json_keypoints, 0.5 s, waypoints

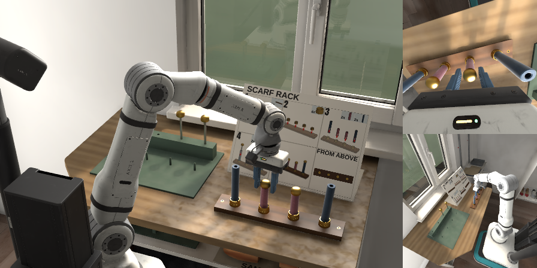R 398 -327 111, 0 0 -100, 18 98 0, 40. Base. Camera -860 -609 1038, 81 31 -51, 35 -94 -1
{"arm": {"points": [397.7, -327.4, 230.8, 392.2, -357.0, 110.8, 403.2, -297.7, 110.8]}, "base": [0.0, 0.0, 0.000]}

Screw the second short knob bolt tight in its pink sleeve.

{"arm": {"points": [397.7, -327.4, 230.9, 393.2, -351.4, 110.9, 402.3, -303.2, 110.9]}}
